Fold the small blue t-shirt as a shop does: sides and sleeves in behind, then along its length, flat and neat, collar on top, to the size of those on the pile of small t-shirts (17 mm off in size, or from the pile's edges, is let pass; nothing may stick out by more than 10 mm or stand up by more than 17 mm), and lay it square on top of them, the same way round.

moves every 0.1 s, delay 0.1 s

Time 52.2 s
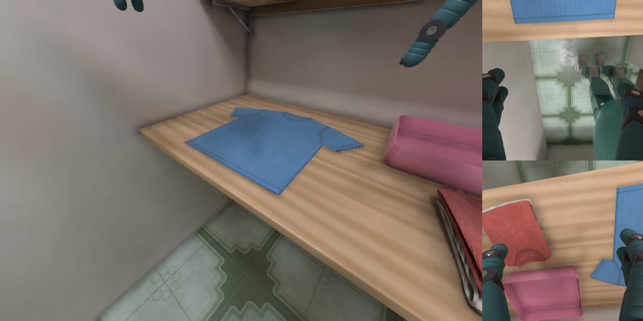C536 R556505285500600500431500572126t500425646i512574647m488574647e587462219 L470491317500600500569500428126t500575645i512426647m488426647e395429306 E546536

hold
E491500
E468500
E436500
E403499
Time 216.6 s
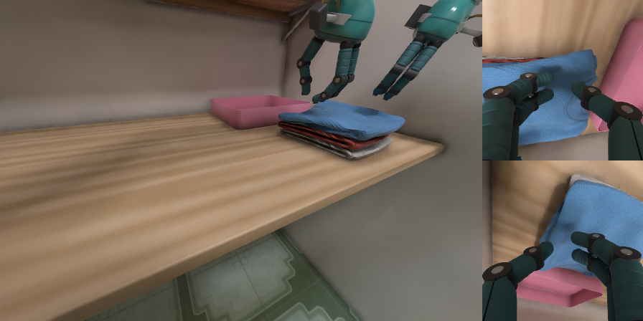C527 R583508352476594526447510416020t500481645i512518647m488518646e627469269 L540509345491595528445471579020t500519645i512482646m488482647e476453301 E502528

R500503502504483495500 L497501504500500499500
R501503502504483495500 L498501503499499499500
R501502502504483495500 L498501502
R500502502504484495500 L498501502
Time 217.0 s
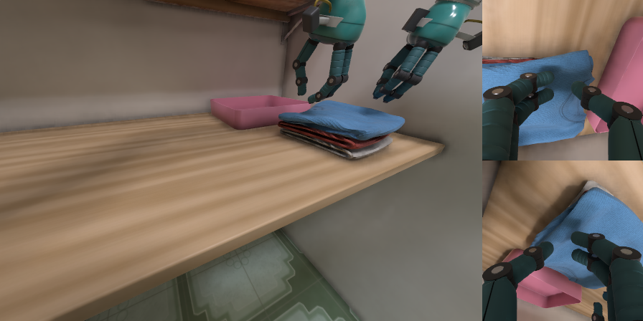C527 R583509353477594526471518406020t500481645i512518647m488518646e626470270 L539509346492596528444472578020t500519645i512482646m488482647e475453301 E502528

R500502501503490497500
R500501500501497499500
R500500500
hold
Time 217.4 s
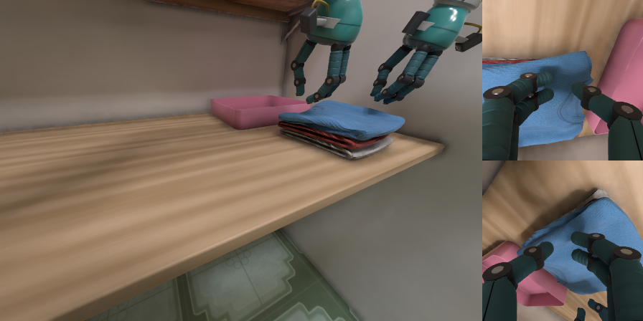C527 R583510353477594526486523404020t500481645i512518647m488518646e626470270 L538510347492596528444473578020t500519645i512482646m488482647e475453301 E502528

R500500500500501500500t500496500i500505500m500504500 Lt500505500i500495500m500496500
R500499498498507502500t500487500i500513500m500513500 L502499496t500513500i500487500m500487500
R501498497497514505500t500487500i500514500m500513500 L505499493501500501500t500514500i500486500m500486500
R502497496496517506500t500490500 L507498491502501501500t500510500
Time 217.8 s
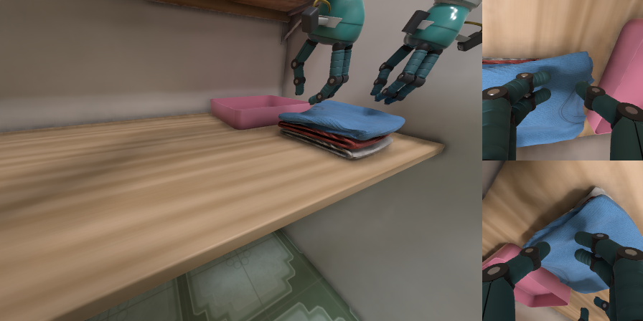C527 R583510352477594526475520405039t500471646i512527647m488527646e626470270 L539509346491596528444472578039t500529645i512473646m488473647e475453301 E502528

R502497496496517506500m500505500 L508499491502501501500
R501498497496517506500 L507499492502500501500
R501499497496517506500 L507500493502500501500
R501499497496516506500 L507499493502500501500
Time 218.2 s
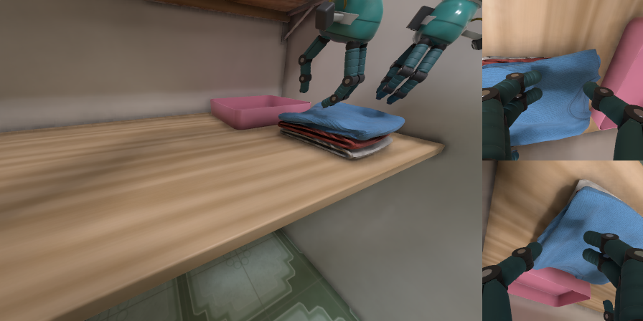C527 R584509351475593527453512413048t500467646i512532647m488532646e627470268 L542509342490595531445469578048t500533645i512468646m488468647e477452300 E502528

R501499497497516506500e504496495 L507499492502500502500
R501499497497517506500 L506499493
R502499496496517506500 L505500494501500501500
R501500497496517506500 L505500494502500501500
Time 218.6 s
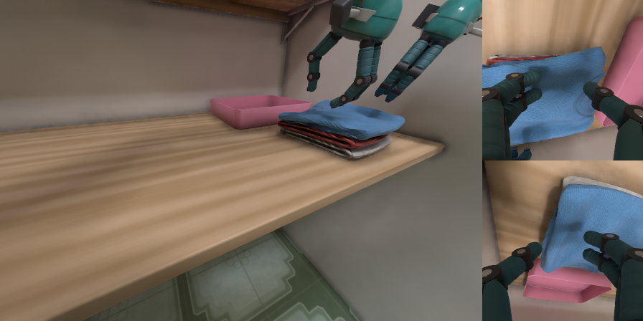C527 R584508350474592528432503427048t500467646i512532647m488532646e629469266 L545508339488594533446466577049t500533645i512468646m488468647e480452299 E502528

R501500497496517506500 L506500492
R501500496496517506500 L506500492502501501500
R501500496496516506500 L505500492
R501500496496516506500 L505500492501500501500
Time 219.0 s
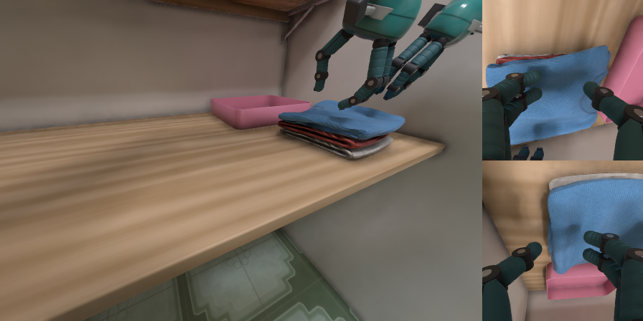C527 R585508348473591530414491450048t500467646i512532647m488532646e631468263 L547509336487592536447463576049t500533645i512468646m488468647e482451297 E502528

R501500497496517506500 L505500493502500501500
R502500497497517506500 L506501493502500502500
R502500496497516506500 L506500493
R502500496496516506500 L506500493501500501500
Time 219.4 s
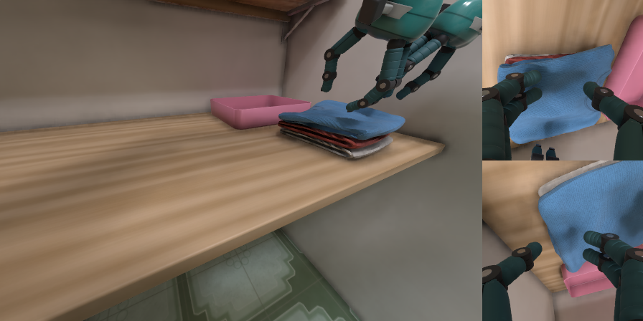C527 R586508347472591532406482471048t500467646i512532647m488532646e632468261 L550509333485591538448460576049t500533645i512468646m488468647e485451296 E502528

R501500496495516507500 L505500494502500501500
R500501496495516507500e503495494 L505501494
R501501496495516507500 L506501493501500501500
R501501496495516507500 L507502492501500501500
